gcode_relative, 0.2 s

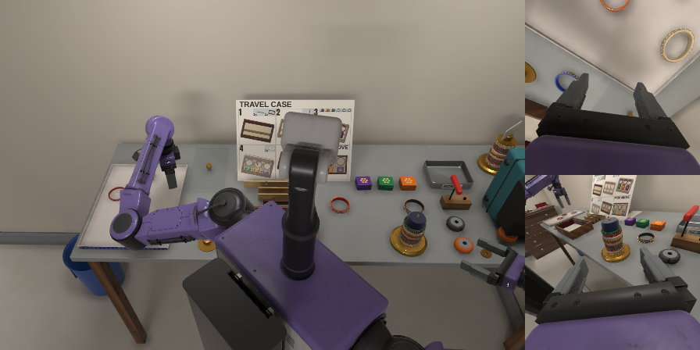R 583 -179 877, -8 98 -21, 100 8 0, 94. L 98 669 872, -3 2 -100, 33 95 1, 81. Base. Camera -271 -296 1858, 44 55 -71, 76 -65 -2

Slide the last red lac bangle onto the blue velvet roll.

T2 G91 G1 X-33.4 Y32.4 Z-2.9 A-0.3 B-0.8 C4.5 S81.5
